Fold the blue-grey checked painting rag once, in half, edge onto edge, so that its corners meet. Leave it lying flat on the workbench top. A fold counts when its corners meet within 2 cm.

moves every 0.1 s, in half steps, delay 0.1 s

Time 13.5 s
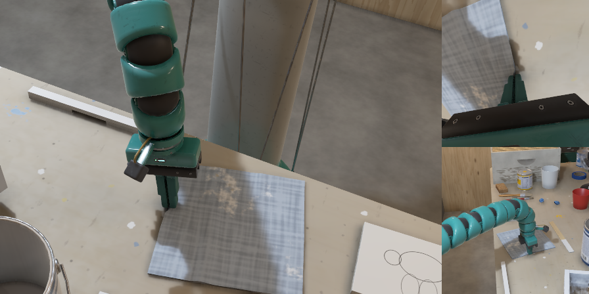C546 R492687392511599487402513514003e470606451

R497484503502494514500
R504478501502496518500
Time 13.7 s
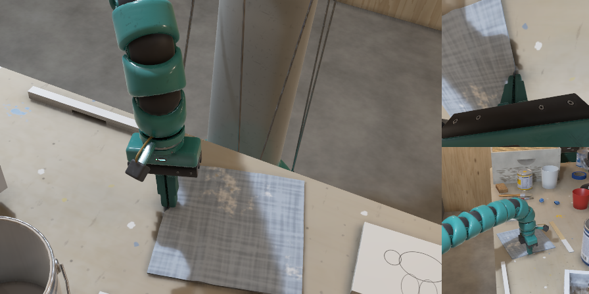C546 R492686392508599488401509513002e471605451

R516472499502498520500
R530470497503500524500
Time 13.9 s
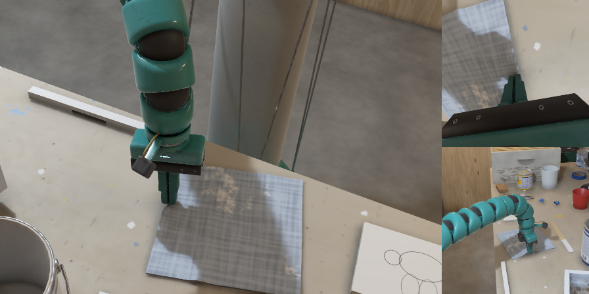C546 R493684392502599489401503512002e474602450

R541474498504500526500e578484480
R550480499505500522500
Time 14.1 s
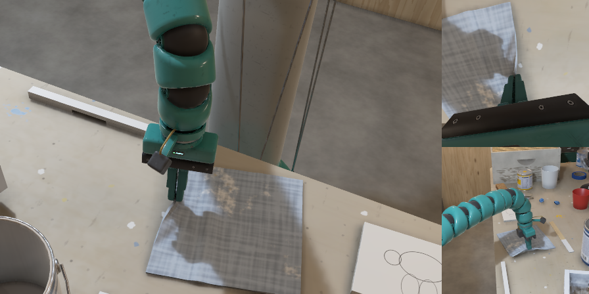C546 R496680392493599490401495511002e480599448

R553486496502500514500
R563494495e559514488
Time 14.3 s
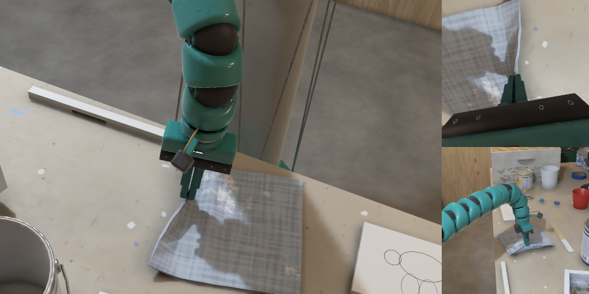C546 R501679391487599491401488511002e488598447

R565500494
R545502496
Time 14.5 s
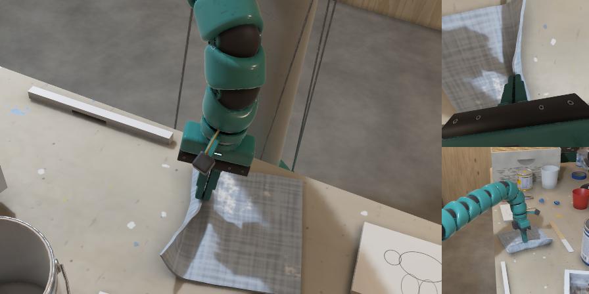C546 R510679391485599491402486511002e497600445

hold
hold
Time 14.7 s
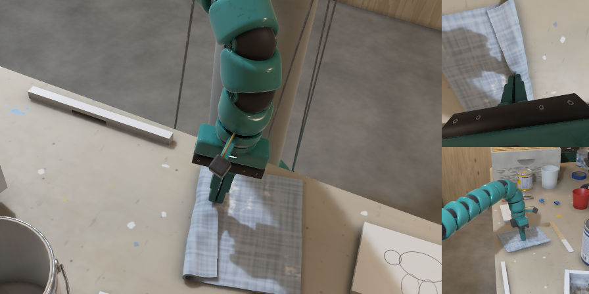C546 R512679390485598491402486511002e499600445

hold
hold
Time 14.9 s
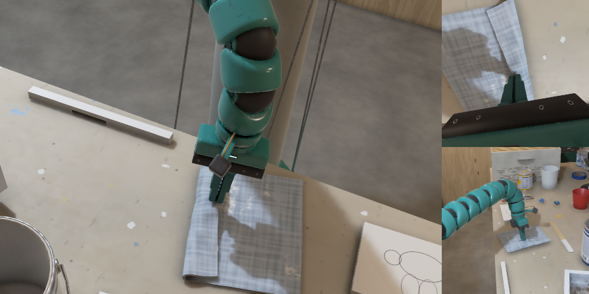C546 R511679390485598491402486511002e499600445

R503498501
R518498498499500498500
R547498496498500494500
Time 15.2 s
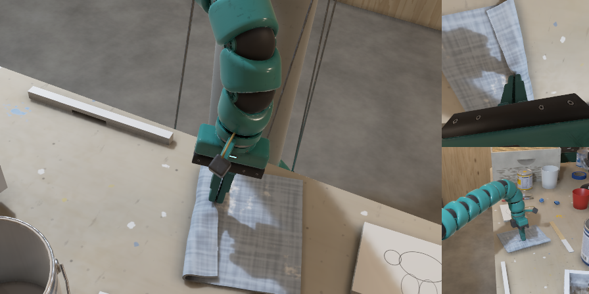C546 R512679390485599491402486511002e500601445

R568500496499500490500
R577500497498500486500
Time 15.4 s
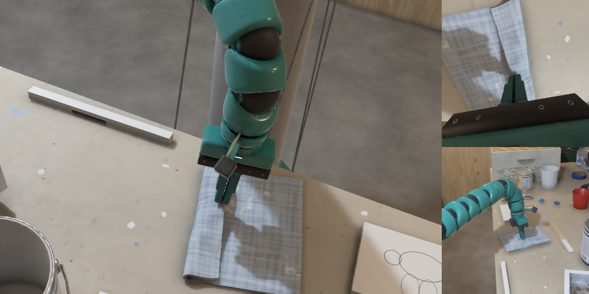C546 R516678389487599491401488511002e501601444

R576500495497500484500
R574500496497500482500
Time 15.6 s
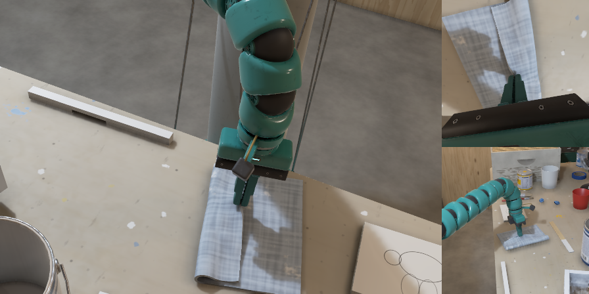C546 R524679389492599490401493512002e505603444

R574504496497500482500
R573510494497500482500
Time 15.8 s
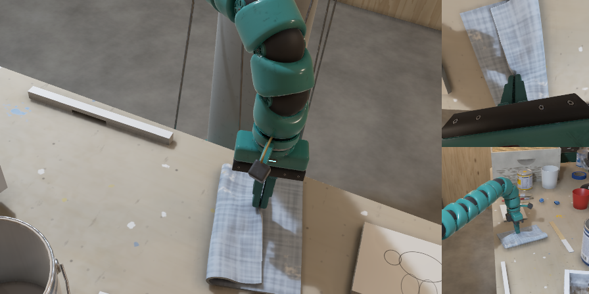C546 R532679388498599490401499512002e508606444

R568518496498500486500
R551522497498500488500
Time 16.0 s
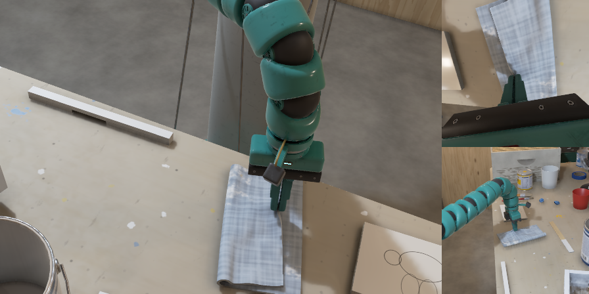C546 R539680388505599489401506512002e511608444

R533518498497500490500
R515508500
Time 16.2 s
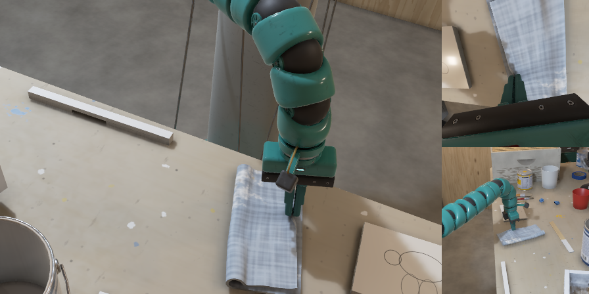C546 R545682387508599489401510512002e514609443

hold
hold
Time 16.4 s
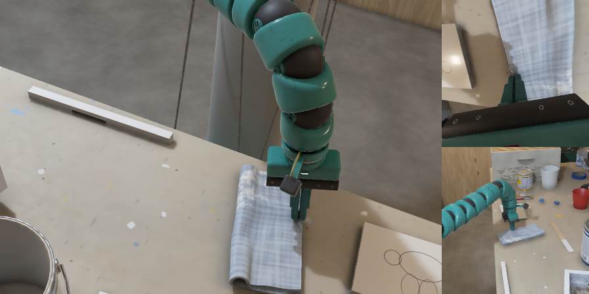C546 R547684387511599488401512512002e515611444

hold
R501498502500500500520
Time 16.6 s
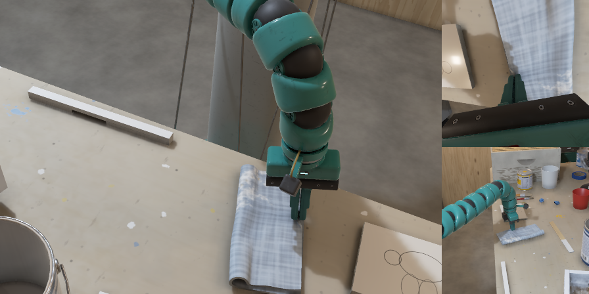C546 R547684387511599488401512512002e514611444

hold
hold
hold
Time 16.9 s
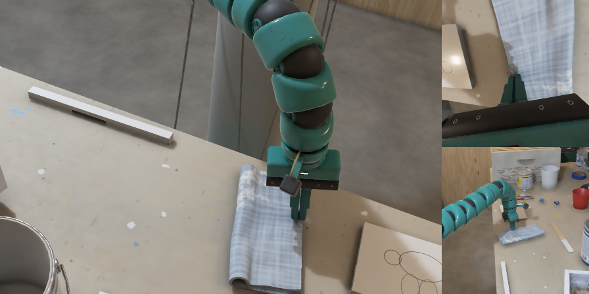C546 R547684387511599488401512512009e515611444

hold
hold
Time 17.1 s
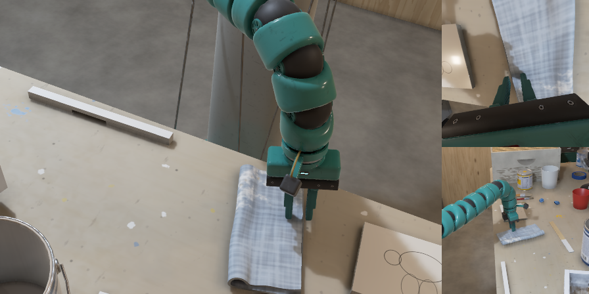C546 R547684387511599488401512512022e515611444

R501496502
R499480504
R497458505500500500538
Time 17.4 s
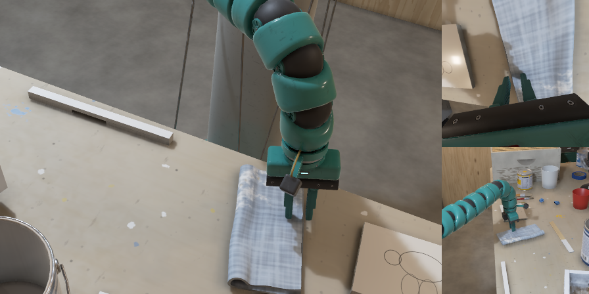C546 R547682387511599488401512512022e514610444

R497434505
R498416507
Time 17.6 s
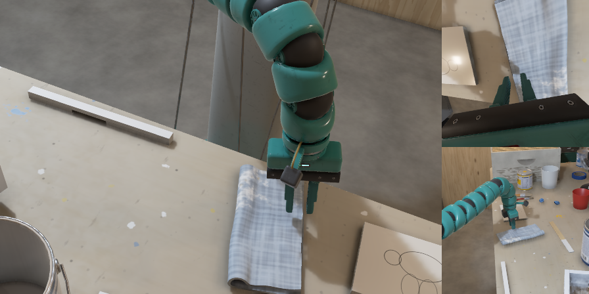C546 R546678387511599488401512512022e514609444

R496406508
R497412509
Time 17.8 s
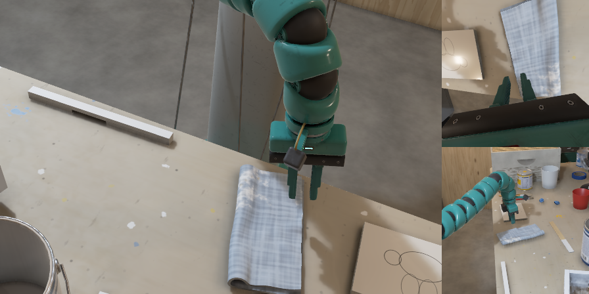C546 R546668388511599487401512512033e513606445

R499444504
R499480503
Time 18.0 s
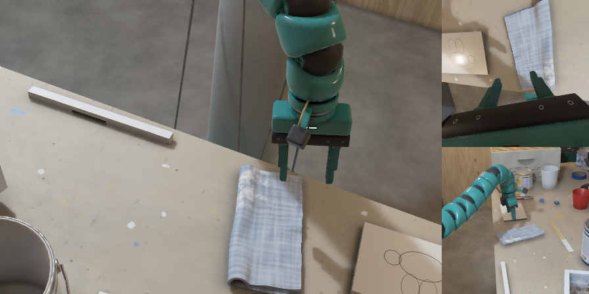C546 R546659388511599487401513512060e512601445

hold
hold
